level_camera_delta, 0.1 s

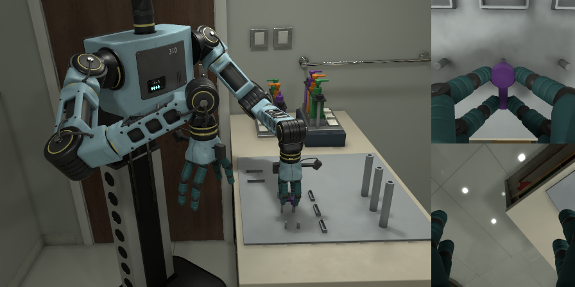R -40 473 765, 0 100 0, 63 0 78, 112, tips 19 -66 131, 19 66 131, -19 66 131, -19 -66 131. L 191 662 999, 1 100 0, -1 0 -100, 19, tips 19 17 130, 19 -18 131, -19 -10 131, -19 10 130. Base. Camera 720, -2 43 90, 100 4 0

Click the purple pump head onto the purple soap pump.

R500500500 L503471512500500500485t500481492i500530485m500529482r500473483 B500500500
